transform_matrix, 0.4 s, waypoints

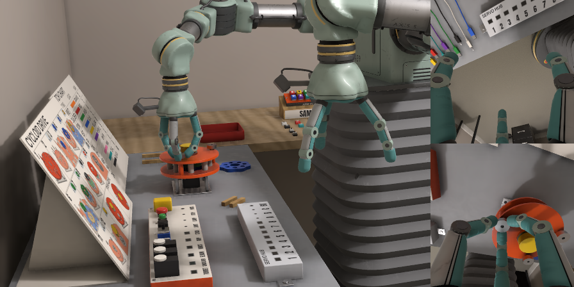R 564 -10 104, 0 0 -100, -37 -93 0, 19, tips 0 -17 146, 15 8 145, -15 8 146. L 378 509 209, 0 0 -100, 0 -100 0, 142, tips 0 82 147, 71 -41 147, -71 -41 147. Base. Camera 781 1525 494, -19 -95 -23, -98 21 -6
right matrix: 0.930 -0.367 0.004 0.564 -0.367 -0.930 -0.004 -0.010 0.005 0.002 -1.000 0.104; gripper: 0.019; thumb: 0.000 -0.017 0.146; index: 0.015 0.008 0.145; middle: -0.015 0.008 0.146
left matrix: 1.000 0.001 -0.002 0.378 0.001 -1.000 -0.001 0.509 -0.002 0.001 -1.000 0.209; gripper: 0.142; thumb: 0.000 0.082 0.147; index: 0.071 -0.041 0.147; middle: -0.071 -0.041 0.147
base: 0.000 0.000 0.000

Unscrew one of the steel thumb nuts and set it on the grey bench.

right matrix: 0.751 0.660 0.004 0.563 0.660 -0.751 0.001 -0.010 0.004 0.001 -1.000 0.104; gripper: 0.004; thumb: 0.000 -0.009 0.142; index: 0.005 0.003 0.140; middle: -0.005 0.003 0.140
left matrix: 1.000 0.001 -0.003 0.378 0.001 -1.000 -0.001 0.509 -0.003 0.001 -1.000 0.209
